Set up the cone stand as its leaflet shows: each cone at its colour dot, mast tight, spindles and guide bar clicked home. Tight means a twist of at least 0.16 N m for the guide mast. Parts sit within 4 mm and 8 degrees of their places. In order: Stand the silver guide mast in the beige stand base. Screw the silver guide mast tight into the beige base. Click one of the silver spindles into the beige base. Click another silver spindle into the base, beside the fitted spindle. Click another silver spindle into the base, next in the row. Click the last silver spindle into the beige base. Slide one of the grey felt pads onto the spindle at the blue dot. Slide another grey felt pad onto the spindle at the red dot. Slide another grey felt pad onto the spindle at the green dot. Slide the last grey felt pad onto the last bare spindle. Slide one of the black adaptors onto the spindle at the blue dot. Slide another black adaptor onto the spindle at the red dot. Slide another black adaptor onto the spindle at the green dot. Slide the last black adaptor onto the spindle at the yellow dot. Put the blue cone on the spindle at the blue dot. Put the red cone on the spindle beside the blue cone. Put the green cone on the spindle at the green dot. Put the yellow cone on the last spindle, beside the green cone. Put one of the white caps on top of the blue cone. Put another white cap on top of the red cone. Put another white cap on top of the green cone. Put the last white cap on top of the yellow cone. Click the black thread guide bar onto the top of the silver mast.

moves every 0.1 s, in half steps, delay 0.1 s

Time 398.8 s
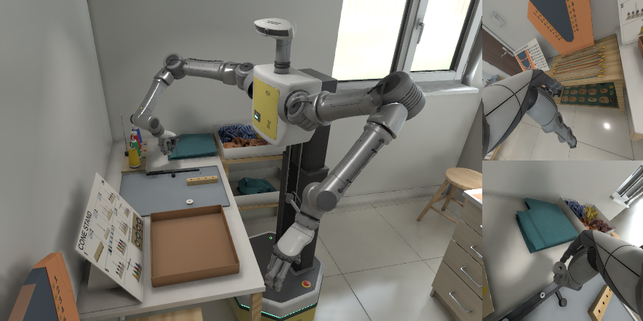C529 R405706648496600504565500576015t515530634i517573635m507548573r489545565e419605683 L535682425500600500566500575104t509510633i525388635m506387635r489387631e604568467

R412468539501480503500
R412466539501480503500
R414466540501478503500t499503499
R414466540501478503500
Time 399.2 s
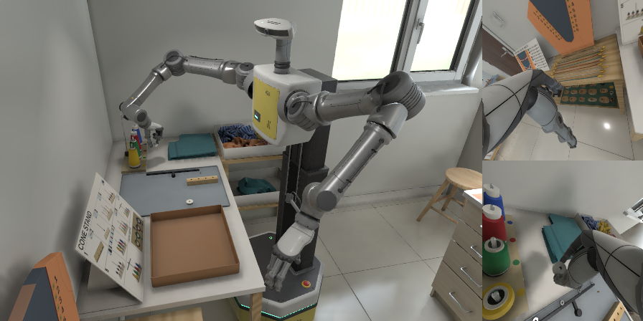C529 R385699656495600503552500585015t515530635i516573635m507548573r489545565e419601684 L535682425500600500566500575104t509510633i525388635m506387635r489387631e604568467

R414468540501480503500e493488481
R414468540501480503500t499504499i500496500
R418468536502480504500
R428474533502482504500
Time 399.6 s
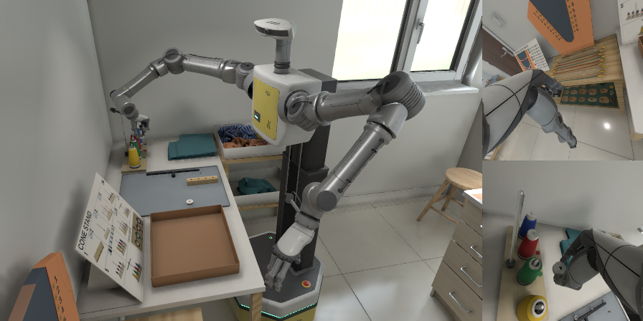C529 R366692665495600502539500592015t515530634i516573635m507548573r489545565e419598682 L535682425500600500566500575104t509510633i525388635m506387635r489387631e605568467

R447492524501486503500t500504499i501495499
R470508514501492503500t500505499r500500501
R486510508501496503500t500505499
Rt499505499
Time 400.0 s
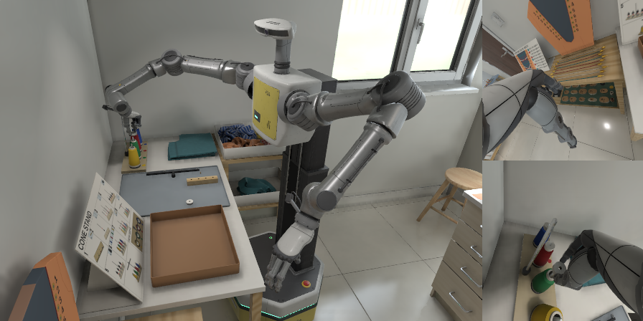C529 R356691669494600502531500595014t515530634i517573635m507548573r489545565e418599679 L535682425500600500566500575104t509510633i525388635m506387635r489387631e605568468

Rt499505499
Rt499505499
Rt499505499
Rt499505499
Rt499505499
